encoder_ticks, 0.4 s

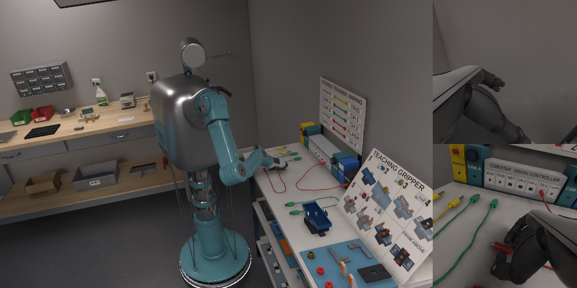R joints -12 40 -28 114 -6 -43 91, 369 -217 -1, 23 45 -86, 89 -45 0, 10, tips 18 29 106, 18 65 107, 6 43 74. L joints -28 51 35 134 57 -54 67, 399 361 263, 39 -60 -70, -84 -54 0, 96, tips 15 12 123, 21 -106 124, 4 -106 125. Torso joints 420. Base. Camera -475 -1414 933, 35 82 -45, 88 -45 -13
1916,2504,1725,3349,1975,1563,3080,10,18,29,106,18,65,107,6,43,74,1725,2629,2445,3570,2696,1437,2811,96,15,12,123,21,-106,124,4,-106,125,420,0,0,2048

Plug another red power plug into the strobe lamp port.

1917,2500,1724,3341,1972,1567,3080,4,18,34,106,18,61,107,6,43,74,1725,2629,2445,3570,2696,1437,2811,96,15,12,123,21,-106,124,4,-106,125,420,0,0,2048
